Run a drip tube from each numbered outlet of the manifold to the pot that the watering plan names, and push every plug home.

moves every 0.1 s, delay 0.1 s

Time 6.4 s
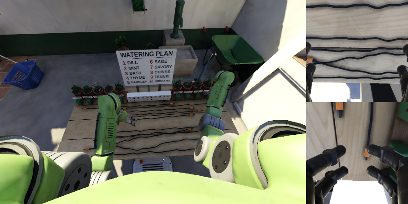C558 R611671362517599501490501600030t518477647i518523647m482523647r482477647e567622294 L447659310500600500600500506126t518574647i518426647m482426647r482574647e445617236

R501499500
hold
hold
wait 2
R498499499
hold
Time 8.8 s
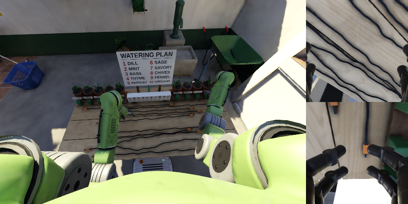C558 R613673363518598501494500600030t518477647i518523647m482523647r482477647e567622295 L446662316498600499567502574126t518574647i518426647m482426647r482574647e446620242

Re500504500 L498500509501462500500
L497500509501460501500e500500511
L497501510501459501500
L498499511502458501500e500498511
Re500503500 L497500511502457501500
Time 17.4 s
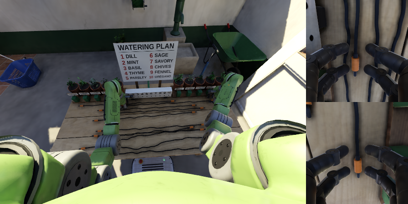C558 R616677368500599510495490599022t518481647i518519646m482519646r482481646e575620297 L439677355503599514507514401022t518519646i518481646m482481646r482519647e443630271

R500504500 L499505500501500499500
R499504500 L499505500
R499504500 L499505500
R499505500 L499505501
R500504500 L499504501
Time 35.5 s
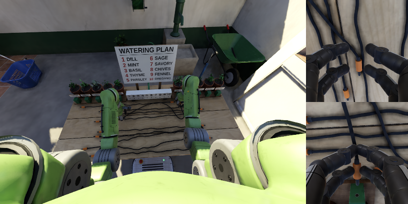C558 R551675356500600501400500495000t519496647i518505648m482511647r482488647e546626280 L437676331502600500499500400022t518519646i518481647m482481646r482519646e444633256

R501502512 L493506499500488500500
R501502509500499500500 L494505498500490500500
R500500506 L496503499501492500500
R500500502 L498502499
L499500499500499500500
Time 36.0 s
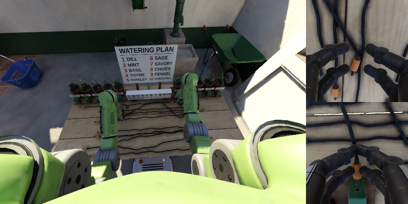C558 R551676361500600500400500494000t519496647i518505648m482511647r482488647e546625285 L435679331502600501515501401022t518519646i518481647m482481646r482519646e444634256

R500499499500500500500
hold
R500499500
hold
hold
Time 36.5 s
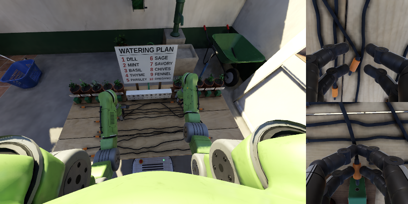C558 R551676361500600500400500494000t519496647i518505648m482511647r482488647e546625285 L435679331502600501515500401022t518519646i518481647m482481646r482519646e444634256

hold
hold
hold
R500499501499500500500
R500499503497500500500
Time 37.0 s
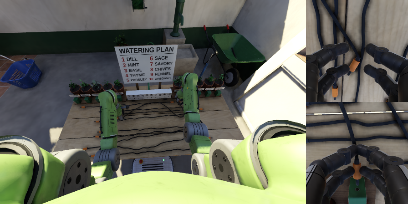C558 R551676361500600500400500494000t519496647i518505648m482511647r482488647e546624286 L435679331502600501515500401022t518519646i518481647m482481646r482519646e444634256

R500499505496500500500
R500499505496500500500
R500499504496500499500
R500499503496500499500
hold
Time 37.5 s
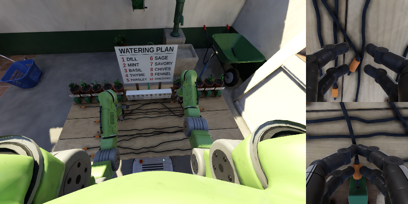C558 R551676364501600492400500493000t519496647i518505648m482511647r482488647e547621292 L435679330502600501515500401022t518519646i518481647m482481646r482519646e444634256

hold
R500499499
hold
hold
hold
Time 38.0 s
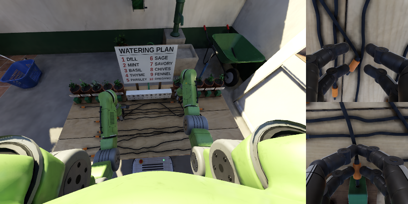C558 R551675364501600492400500493000t519496647i518505648m482511647r482488647e547620293 L435679330502600501515500401022t518519646i518481647m482481646r482519646e444634256

hold
hold
R500500500
R500500501
R500499503
R500499503
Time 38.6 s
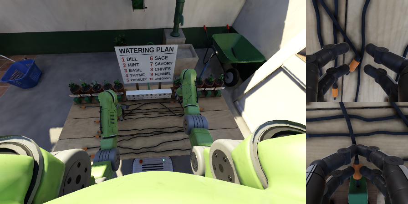C558 R551676365501600492400500493000t519496647i518505648m482511647r482488647e547620293 L435679330502600501515500401022t518519646i518481647m482481646r482519646e444634256

R500499504
R499500504501500501500
R499500504t500509496i500486493m500494498r500506498
R499499504t500510495i500484492m500492497r500508497
R499499504t500508496i500488493m500493497r500507497
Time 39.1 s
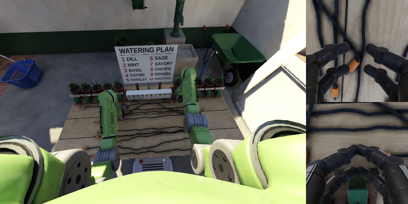C558 R551676367500600492400500493000t519496647i518505648m482506645r482494645e547620295 L435679330502600500515500401022t518519646i518481647m482481646r482519646e444634256

R499500503i500487493
R499499503501500500500t500509495i500485492m500491496r500509496
R499499503t500511494i500482490m500488494r500512494
R499500502t500512493i500480489m500486493r500514493
R500500501t500513493i500479488m500485492r500515492
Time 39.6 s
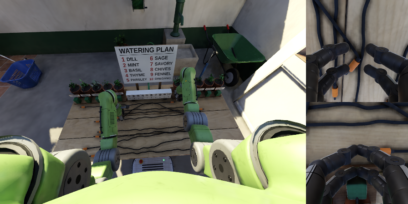C558 R550676369500600493400500493000t519496647i518505648m482505645r482494645e547619297 L435679330502600501515500401022t518519646i518481647m482481646r482519646e444634256

Rt500514493i500478488m500484492r500516492
Rt500514492i500477486m500483491r500517491
Rt500515491i500476485m500482490r500518490
Rt500516491i500475485m500481490r500519490
Rt500517491i500474484m500480489r500520489e500505500 Le500505502
R504497494501502500500t500518490i500473483m500479488r500521488
R509496487502504500500i500472482m500478487r500522487
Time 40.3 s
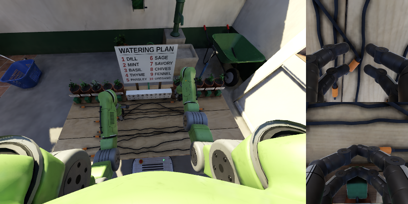C558 R550675369500600493400500494000t519497646i518505647m482505645r482494645e547618297 L435678330502600501515500401022t518519646i518481647m482481646r482519646e444634256

R517494483503506500500t500519489i500471481m500477486r500523486
R522496481503508500500r500524486
R525497486503510500500
R525499491502511499500
R528500494501511499500
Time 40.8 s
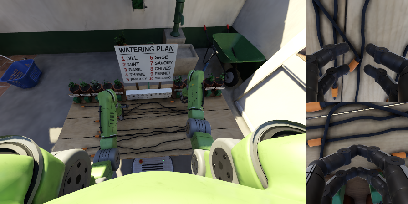C558 R562672362500600499400500509000t519497646i518505647m482505645r482495644e550623288 L435677331502600501515500401022t518519646i518481647m482481646r482519646e444634257

R530501495501511500500
R532500497501511500500 L500500499
R532499498501511499500
R525498498501508499500
R517499498501505500500
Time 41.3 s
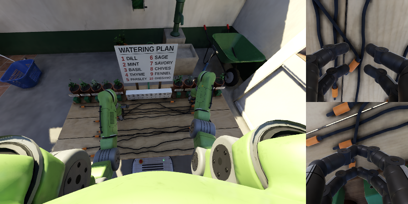C558 R576673361500600500404500527000t519497646i518505647m482505645r482495644e555623288 L435678330502600501515500401022t518519646i518481647m482481646r482519646e444634256

R508498499500503500500
hold
hold
hold
R500499499t500516491i500475485m500480488r500520488
